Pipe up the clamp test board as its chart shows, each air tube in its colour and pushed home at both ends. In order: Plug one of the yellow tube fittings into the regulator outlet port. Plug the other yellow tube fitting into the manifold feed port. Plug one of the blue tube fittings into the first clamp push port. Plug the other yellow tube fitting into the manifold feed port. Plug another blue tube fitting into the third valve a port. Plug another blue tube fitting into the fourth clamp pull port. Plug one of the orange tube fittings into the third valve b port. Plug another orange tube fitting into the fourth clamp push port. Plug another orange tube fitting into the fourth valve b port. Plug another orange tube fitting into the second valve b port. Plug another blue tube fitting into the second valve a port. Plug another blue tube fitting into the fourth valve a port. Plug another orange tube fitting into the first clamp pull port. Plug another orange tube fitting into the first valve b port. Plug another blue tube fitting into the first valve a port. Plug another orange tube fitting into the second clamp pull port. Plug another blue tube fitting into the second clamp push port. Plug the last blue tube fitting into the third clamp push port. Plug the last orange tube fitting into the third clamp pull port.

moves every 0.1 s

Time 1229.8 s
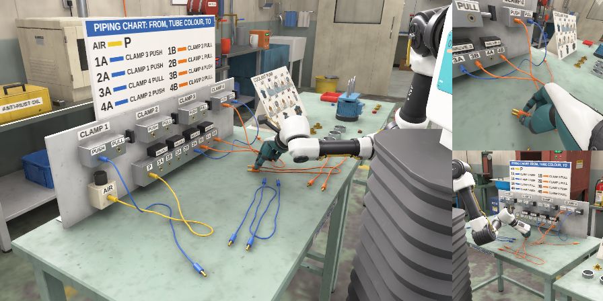C522 R529625522453588503506500600000t517536624i516558625m507544567r490541559l479541554e630588486

hold
Rt500503499i500497499
Rt499500500i500499500
Rt500498500i500502500
Rt500498500i500502500
hold
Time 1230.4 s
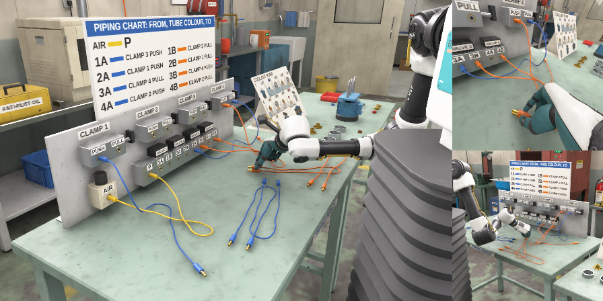C522 R529625522453588503506500600002t516534625i516559626m507544567r490541559l479541554e630589486

Rm500500501r500500501
Rm500500502r500499503l500500502
Rt499500500r500498503
R499499498m500500502r500498503
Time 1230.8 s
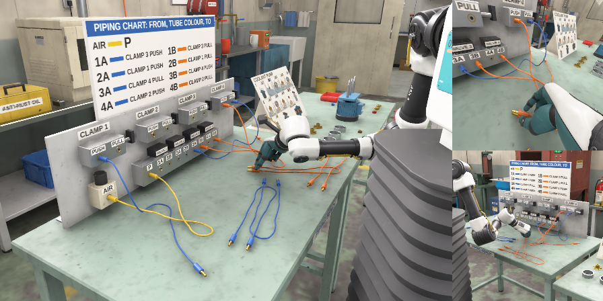C522 R529625522453588503506500600003t516533624i516560626m507544568r490541561l479541555e630589486

R499500498m500500502r500500502l500500502
Rr500500502
R499500499m499500502r500501503l500498503
R500500499m499500502
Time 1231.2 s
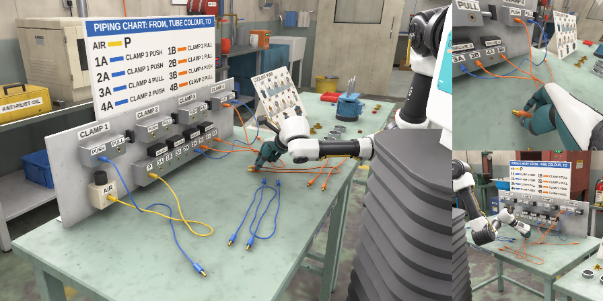C522 R529626521453588503506500600004t516533625i516560626m507544571r490540565l479540558e630589486

R500500499m500500502
Rm500500502
Rm500500502
Rm500500502
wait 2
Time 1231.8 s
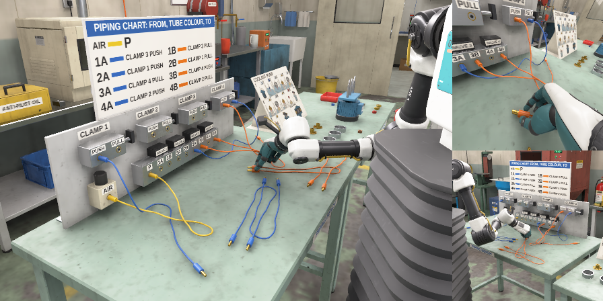C522 R529626521453588503506500600004t516533625i516560626m506544574r490540566l479539559e630589486

Rt499505500i500495500
hold
Rt500503500i500498500
Rt501505498i501495498m500500499
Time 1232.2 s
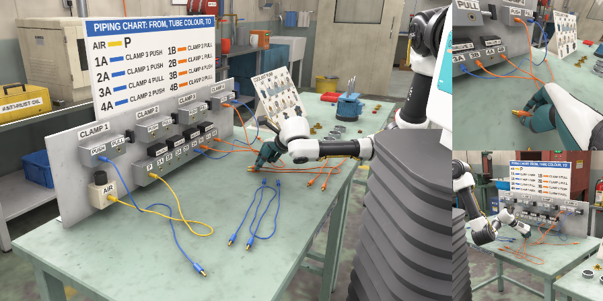C522 R529626521453588503506500600001t515535625i516559626m506544574r490540566l479539559e630589486

Rt501509496i502491496m500500497r500500497l500501498
Rt501512495i502487495l501500497
Rt501512496i502488496m500500497r500500497l501501497
Rm500500497r500500497l501501498
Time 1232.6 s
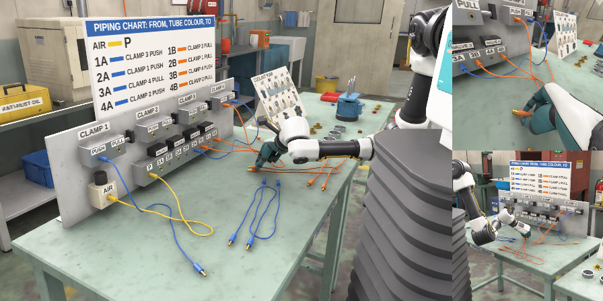C522 R529626521453588503506500600000t515536624i516558625m506544571r490540563l479540556e630589486

Ri502489496m500500497r500500497l501500498
Rm500500497r500500497l500500498
hold
Rm500500497r500500497l500500498
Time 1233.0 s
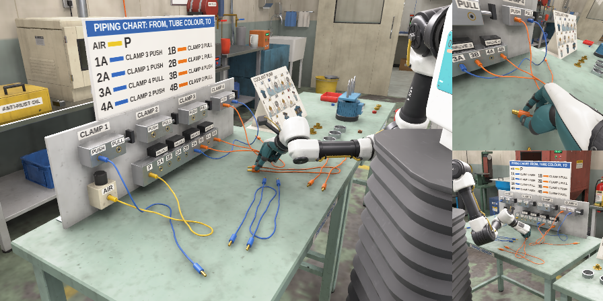C522 R529626521453588503506500600000t515535624i516557625m506544567r491540559l479540553e630589486

hold
Rm500500497r500501498l500501498
R500498499
R500496499m500500497r499501499l500501499
R500495498
R500494498
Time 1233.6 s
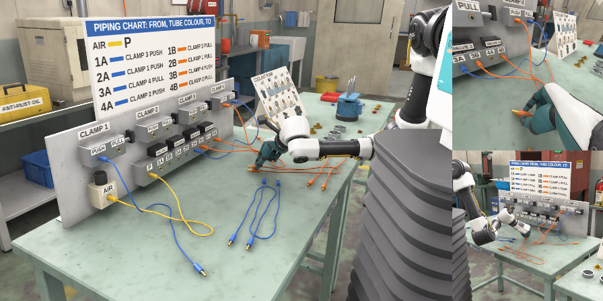C522 R529625521453588503506500600000t515536624i516557625m507544563r490541557l479541552e630589486

R499493499m500501499r500501499l500501499
R499492500
R498490500
R496488500r500502499
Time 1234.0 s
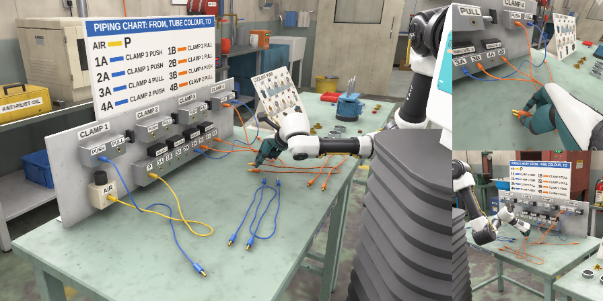C522 R529623521453588502506501600001t515536624i516557625m507545562r490542556l478542551e630588487

R491485500500502500500
R487483501500505500500
R484482502500508500500
R481483504500510500500
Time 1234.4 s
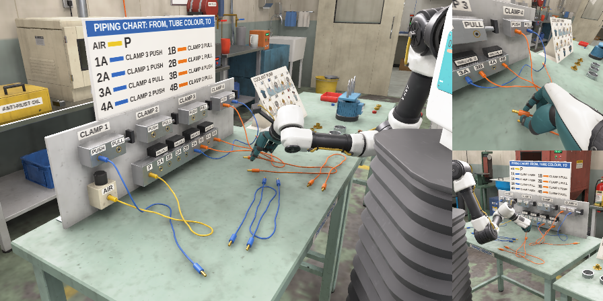C522 R524616522453588505512501599001t515536624i516557625m507545562r490543556l478542551e622589486

R480485505500512500500
R479488506500513499500
R479489507501513499500
R479491507501512500500
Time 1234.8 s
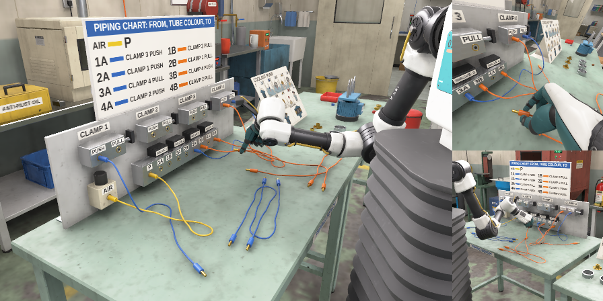C522 R516612525455589513530501595001t515536624i516557625m507545562r490543556l478542551e607590482

R481493508500510500500
R483495508500508500500
R486496507500506500500
R490497505500504500500
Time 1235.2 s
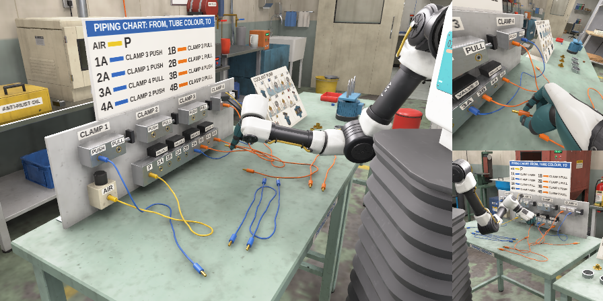C522 R508610529457589519541501591001t515536624i516557625m507545562r490543556l478542551e595587480

R495497502
R499498500
R501498499501500501500
hold
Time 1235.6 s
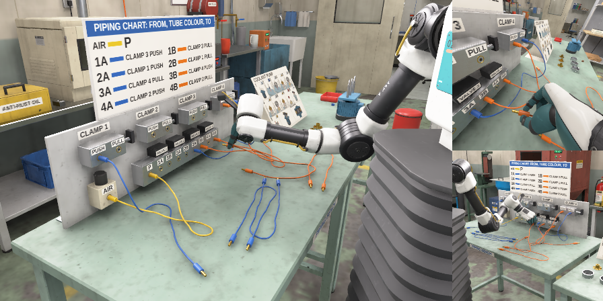C522 R507610530458588520543500590001t515536624i516557625m507545562r490543556l478542551e593587480

hold
hold
Rt502511496
B503505500
B509517500
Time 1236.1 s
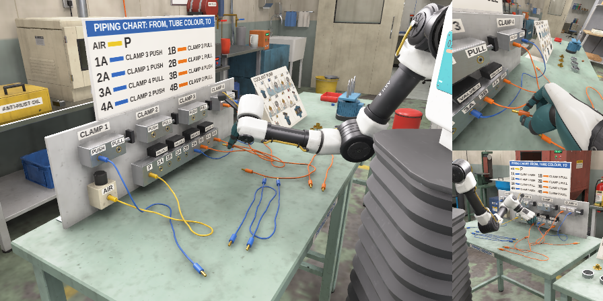C522 R507610530457588520543501591001t516536624i516557625m507545562r490543556l478542551e593587479

B516531500
B521539500
B521539500
B517531500
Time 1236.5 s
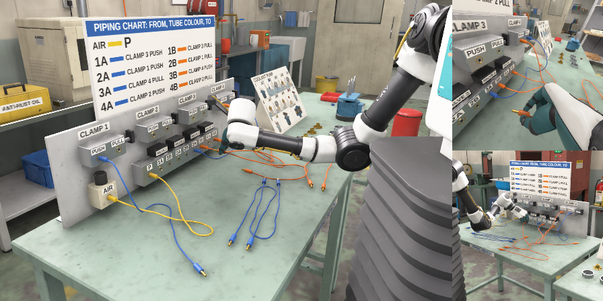C522 R498609513457588520542500591001t516535624i516557625m507545562r490543556l478542551e584587463

B510517500
hold
hold
R502499503499500500500
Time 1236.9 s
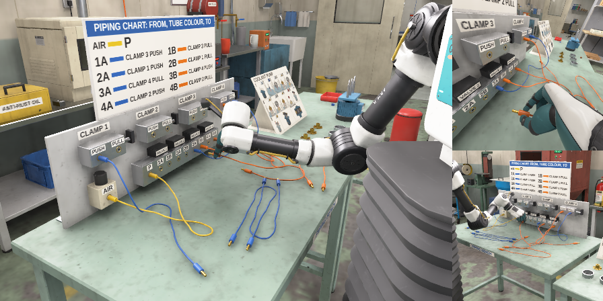C522 R496610509457588520543500590001t516535624i516557625m507545562r490543556l478542551e583587460

hold
hold
hold
hold
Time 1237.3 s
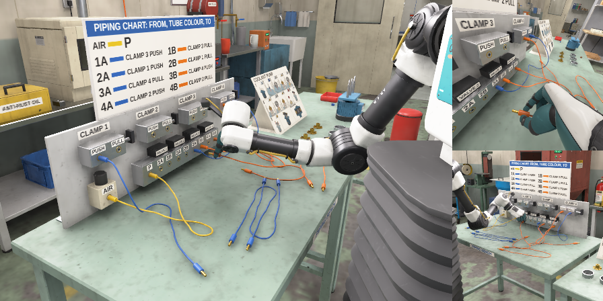C522 R496610509458588520543500590001t516535624i516557625m507545562r490543556l478542551e582587459

hold
hold
hold
hold
